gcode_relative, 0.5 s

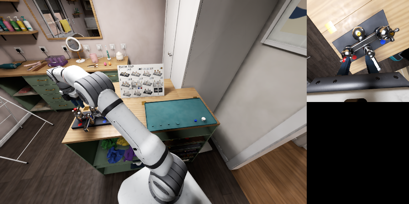R 672 275 172, -1 -1 -100, -74 -67 1, 42. Base. Head -31 43. Camera -5 108 657, 63 -38 -68, -51 -86 0

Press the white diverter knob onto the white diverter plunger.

G91 G1 X-61.8 Y-102.4 Z-12.9
